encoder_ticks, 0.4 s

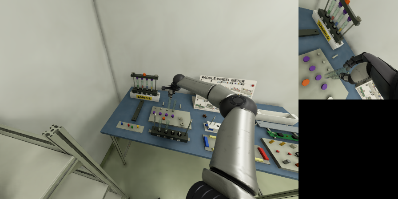R joints 127 56 39 72 -86 -51 40, 592 -415 1052, -6 3 -100, 89 -45 -7, 16, tips 13 24 104, 20 52 105, 6 52 105, -8 34 50. Torso joints 825. Base. Head -24 40. Camera 129 -37 1508, 70 -31 -64, -41 -91 0
3489,2690,2489,2866,1069,1465,2504,16,13,24,104,20,52,105,6,52,105,-8,34,50,825,0,0,2048,1774,2501

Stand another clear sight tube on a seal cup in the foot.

3696,2871,2453,3158,999,1250,2559,1,13,34,102,19,49,104,5,47,103,-8,36,47,826,0,0,2048,1774,2501
